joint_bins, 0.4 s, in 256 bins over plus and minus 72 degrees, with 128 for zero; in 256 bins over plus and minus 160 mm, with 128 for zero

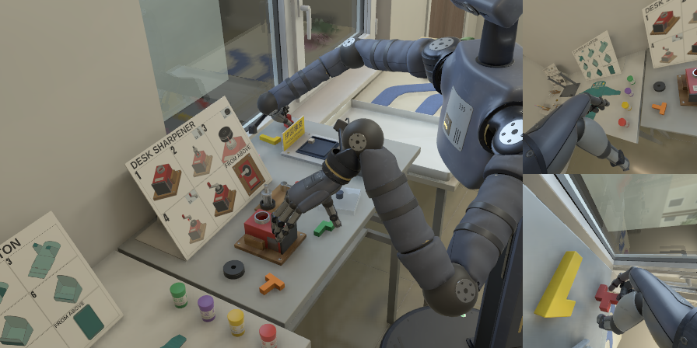R joints 73 58 -100 64 45 -94 69, 459 -628 883, -63 -26 -73, 38 -93 1, 32, tips 15 14 124, 15 79 125, 7 43 73, -10 41 65, -21 39 59. L joints 52 40 -18 120 47 -114 36, 514 262 1130, 0 0 -100, -100 0 0, 96, tips 15 12 123, 21 -106 124, 4 -106 125, -13 -107 122, -28 -104 102. Torso joints 730. Base. Camera 615 1111 1832, -2 -83 -55, -99 8 -8

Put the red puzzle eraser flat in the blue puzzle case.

127 147 136 150 130 142 142 86 128 128 128 128 128 128 128 128 129 128 128 129 128 128 129 128 128 128 128 128 128 128 255 128 128 128 128 128 128 128 128 128 128 128 128 128 128 128 128 128 128 128
